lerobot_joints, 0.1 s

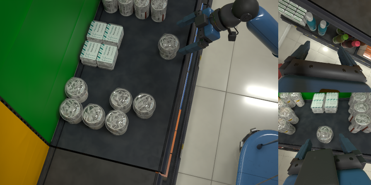R joints 1 22 112 12 -86 -12, 667 -179 102, 73 19 -66, 26 -97 0, 94. L joints 52 34 90 18 -100 153, 505 649 54, 47 12 -87, 30 -95 3, 94. Torso joints 818. Camera 636 446 1101, 11 -37 -92, -97 -24 -2
{"right_j1.pos": 0.9, "right_j2.pos": 21.6, "right_j3.pos": 111.6, "right_j4.pos": 12.0, "right_j5.pos": -85.6, "right_j6.pos": -11.7, "right_grip.pos": 100, "left_j1.pos": 51.8, "left_j2.pos": 33.9, "left_j3.pos": 90.2, "left_j4.pos": 17.5, "left_j5.pos": -99.6, "left_j6.pos": 152.5, "left_grip.pos": 100, "t1.pos": 818.3}

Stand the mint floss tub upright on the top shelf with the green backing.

{"right_j1.pos": 2.0, "right_j2.pos": 21.1, "right_j3.pos": 118.1, "right_j4.pos": 12.4, "right_j5.pos": -93.0, "right_j6.pos": -11.2, "right_grip.pos": 100, "left_j1.pos": 51.8, "left_j2.pos": 33.9, "left_j3.pos": 90.0, "left_j4.pos": 17.5, "left_j5.pos": -99.5, "left_j6.pos": 152.5, "left_grip.pos": 100, "t1.pos": 818.3}
